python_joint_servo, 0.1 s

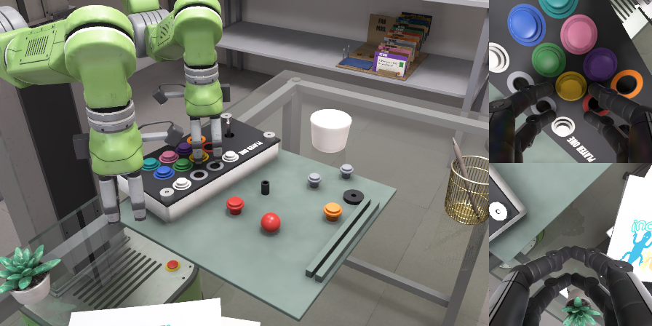R joints 7 -29 93 43 52 -139 89, 462 -248 113, -3 -2 -100, 73 -68 -1, 0, tips 18 -4 147, 18 6 147, -18 6 146, -18 -5 146. L joints -29 -13 49 80 113 156 92, 413 10 69, 0 0 -100, -63 77 0, 40, tips 19 28 147, 18 -28 147, -18 -25 146, -18 25 146. Torso joints 663. Base. Camera 912 -600 551, -47 69 -55, 84 55 -2
right.servo_j([0.116, -0.498, 1.620, 0.746, 0.903, -2.423, 1.555])
right.gripper.move(0.000)
right.move_thumb(0.018, -0.004, 0.147)
right.move_index(0.018, 0.006, 0.147)
right.move_middle(-0.018, 0.006, 0.146)
right.move_ring(-0.018, -0.005, 0.146)
left.servo_j([-0.513, -0.226, 0.851, 1.399, 1.976, 2.723, 1.600])
left.gripper.move(0.040)
left.move_thumb(0.019, 0.028, 0.147)
left.move_index(0.018, -0.028, 0.147)
left.move_middle(-0.018, -0.025, 0.146)
left.move_ring(-0.018, 0.025, 0.146)
torso.move(0.663)
base.move(0.000, 0.000, 0.000)

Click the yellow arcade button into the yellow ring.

right.move_thumb(0.018, 0.006, 0.142)
right.move_index(0.018, -0.008, 0.140)
right.move_middle(-0.018, -0.006, 0.140)
right.move_ring(-0.018, 0.009, 0.140)
left.servo_j([-0.512, -0.245, 0.903, 1.377, 1.944, 2.759, 1.567])
left.gripper.move(0.036)
left.move_thumb(0.019, 0.025, 0.147)
left.move_index(0.018, -0.025, 0.147)
left.move_middle(-0.018, -0.023, 0.146)
left.move_ring(-0.018, 0.023, 0.146)
